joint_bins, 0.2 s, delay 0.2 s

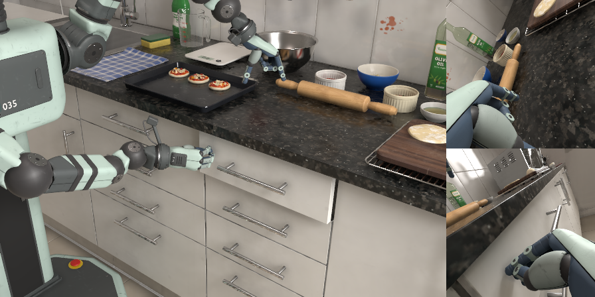R joints 60 -13 68 77 -29 39 -33, 398 333 780, 0 98 -21, 100 0 0, 0, tips 11 42 101, 17 36 103, 3 42 105, -10 42 102. L joints 164 21 -6 105 38 -15 9, 489 442 967, 0 0 -100, -64 -77 0, 61, tips 13 10 103, 13 -89 104, 5 -37 62, -8 -34 55. Torso joints 598. Camera 1155 -564 1391, -55 70 -46, 78 62 0

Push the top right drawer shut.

127 125 128 124 129 127 129 0 128 128 128 128 128 128 128 128 128 128 128 128 128 128 128 128 128 128 128 192 128 128 128 128 128 128 128 128 128 128 128 128 128
